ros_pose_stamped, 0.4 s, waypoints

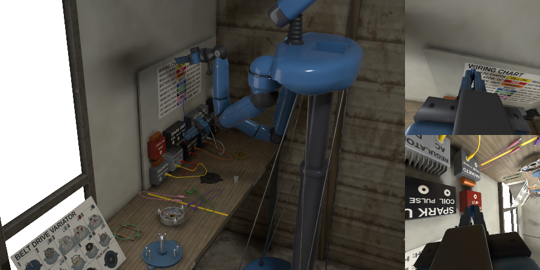R 558 -13 257, 57 66 -48, -80 59 -14, 11. L 581 12 665, 96 0 -29, 0 -100 0, 11. Base. Camera -463 1941 1256, 39 -82 -41, -90 -43 1
right_pose: {position: {x: 0.5577, y: -0.0126, z: 0.2573}, orientation: {x: -0.419, y: 0.753, z: 0.176, w: 0.477}}
right_gripper: {position: 0.0108}
left_pose: {position: {x: 0.5806, y: 0.0122, z: 0.6648}, orientation: {x: -0.804, y: -0.001, z: -0.594, w: 0.001}}
left_gripper: {position: 0.0107}
base: {forward: 0.0000, left: 0.0000, turn_left: 0.000}

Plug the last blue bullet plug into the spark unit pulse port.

right_pose: {position: {x: 0.5558, y: -0.0195, z: 0.2627}, orientation: {x: -0.513, y: 0.715, z: 0.086, w: 0.468}}
right_gripper: {position: 0.0000}
left_pose: {position: {x: 0.5756, y: 0.0411, z: 0.6028}, orientation: {x: -0.831, y: -0.001, z: -0.556, w: 0.000}}
left_gripper: {position: 0.0000}
base: {forward: 0.0000, left: 0.0002, turn_left: 0.000}
